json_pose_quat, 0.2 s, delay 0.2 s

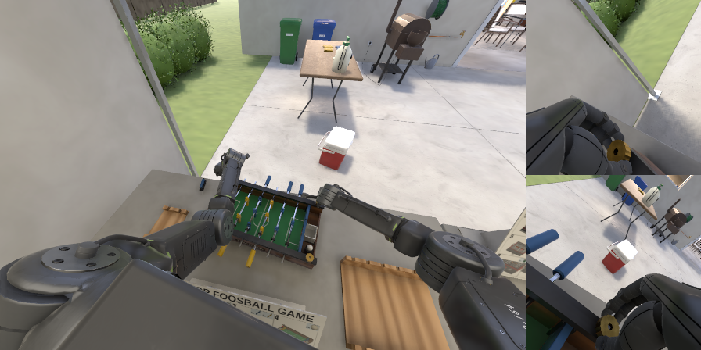R 603 -45 101, -1 0 -100, 100 -3 -1, 18, tips 12 24 104, 21 53 106, 5 55 106, -8 34 51, -18 33 46. L 590 404 103, 0 0 -100, -27 -96 0, 18, tips 13 -23 104, 20 -55 105, 5 -54 106, -8 -34 50, -18 -33 45. Base. Camera 129 30 748, 62 24 -75, 36 -93 0
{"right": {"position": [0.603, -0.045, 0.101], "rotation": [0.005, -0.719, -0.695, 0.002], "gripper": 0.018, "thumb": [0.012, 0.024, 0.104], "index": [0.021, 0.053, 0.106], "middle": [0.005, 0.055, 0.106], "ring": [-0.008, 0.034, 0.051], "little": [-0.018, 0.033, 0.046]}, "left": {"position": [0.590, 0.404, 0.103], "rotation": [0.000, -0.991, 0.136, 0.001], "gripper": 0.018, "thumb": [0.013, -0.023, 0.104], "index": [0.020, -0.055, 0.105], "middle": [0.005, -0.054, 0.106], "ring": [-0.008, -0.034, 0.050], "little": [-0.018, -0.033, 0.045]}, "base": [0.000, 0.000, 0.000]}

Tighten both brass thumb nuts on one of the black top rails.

{"right": {"position": [0.600, -0.046, 0.101], "rotation": [-0.001, -0.945, -0.327, 0.003], "gripper": 0.003, "thumb": [0.014, 0.037, 0.101], "index": [0.019, 0.042, 0.103], "middle": [0.005, 0.044, 0.101], "ring": [-0.008, 0.034, 0.049], "little": [-0.018, 0.034, 0.044]}, "left": {"position": [0.590, 0.404, 0.102], "rotation": [-0.001, -0.979, 0.204, 0.003], "gripper": 0.004, "thumb": [0.013, -0.034, 0.101], "index": [0.019, -0.048, 0.104], "middle": [0.005, -0.047, 0.103], "ring": [-0.008, -0.035, 0.048], "little": [-0.018, -0.035, 0.043]}}
